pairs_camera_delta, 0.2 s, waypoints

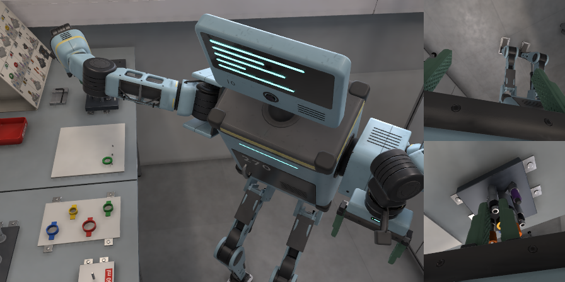R -478 -218 1529, 17 71 68, 6 -70 71, 14. L 318 215 838, -3 75 66, -85 -37 38, 110. Base. Camera 951, 3 -75 -66

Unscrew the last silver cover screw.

R: position x=+0 y=-1 z=+1 rotation rx=+3.0 ry=+12.2 rz=+11.6 grip=-14 | L: position x=+0 y=+0 z=+0 | base forward=+0 left=+0 turn_left=+0.0
